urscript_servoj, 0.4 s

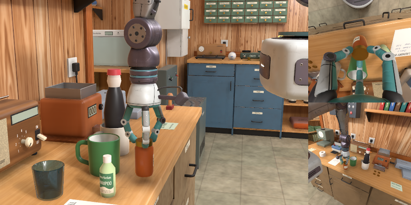R joints 8 59 115 6 -59, 384 -44 959, 0 0 -100, 63 78 0, 34, tips 0 -23 123, 21 12 123, -20 12 123. Torso joints 830. Camera 179 689 1194, 24 -95 -20, -97 -24 0
servoj([0.1373, 1.0239, 2.0056, 0.1118, -1.0242])
rq_move(182)
set_thumb([0.000, -0.023, 0.123])
set_index([0.021, 0.012, 0.123])
set_middle([-0.020, 0.012, 0.123])
set_torso([0.830])

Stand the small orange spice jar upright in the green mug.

servoj([0.1502, 0.8427, 1.8546, 0.4435, -1.1186])
rq_move(214)
set_thumb([0.000, -0.009, 0.118])
set_index([0.002, 0.002, 0.115])
set_middle([-0.003, 0.003, 0.115])
